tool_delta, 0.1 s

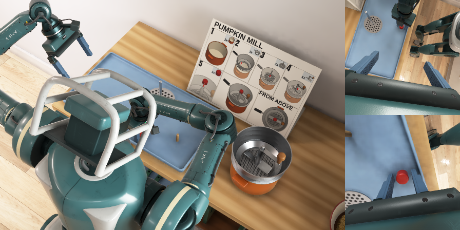R -61 1371 884, 0 100 0, -69 0 -73, 41. L -266 1107 975, 43 87 -24, -49 0 -87, 109. Base. Camera 1393, 3 82 58, 100 -3 0

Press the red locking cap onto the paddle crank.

R500500500 L500500500 B500500500
